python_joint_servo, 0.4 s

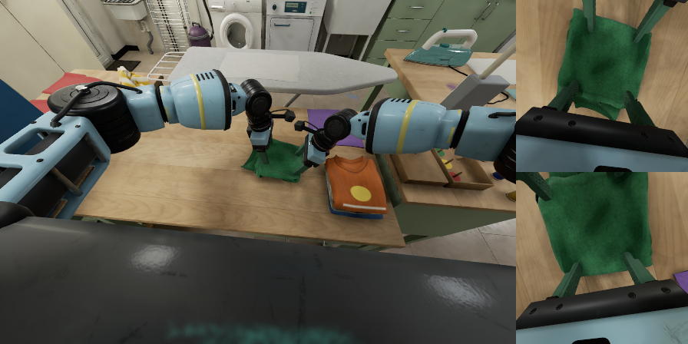R joints 113 29 -117 85 107 -45 -38, 547 -101 822, 3 37 -93, 100 -10 0, 76. L joints 107 14 -97 75 90 -69 -35, 557 11 864, 2 -21 -98, -99 10 -5, 80. Torso joints 433. Base. Head 6 57. Camera 168 7 1330, 54 5 -84, 10 -100 0
right.servo_j([1.978, 0.501, -2.038, 1.482, 1.872, -0.779, -0.656])
right.gripper.move(0.076)
left.servo_j([1.862, 0.251, -1.694, 1.313, 1.577, -1.199, -0.619])
left.gripper.move(0.080)
torso.move(0.433)
base.move(0.000, 0.000, 0.000)
head.move(0.099, 1.001)

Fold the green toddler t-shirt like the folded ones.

right.servo_j([1.979, 0.501, -2.038, 1.483, 1.872, -0.781, -0.656])
left.servo_j([1.835, 0.227, -1.715, 1.298, 1.562, -1.126, -0.613])
